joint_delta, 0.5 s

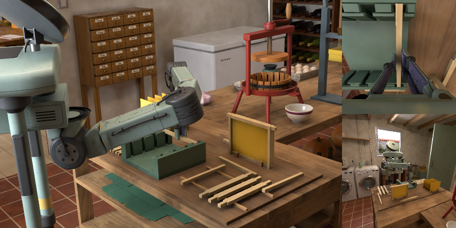R joints 15 107 -84 103 -72 91 -31, 608 303 920, 0 1 -100, 87 49 0, 11. Torso joints 615. Base. Camera 314 -1436 1583, 14 94 -31, 98 -17 -5

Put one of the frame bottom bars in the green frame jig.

R499475468517468471508489 B500500500
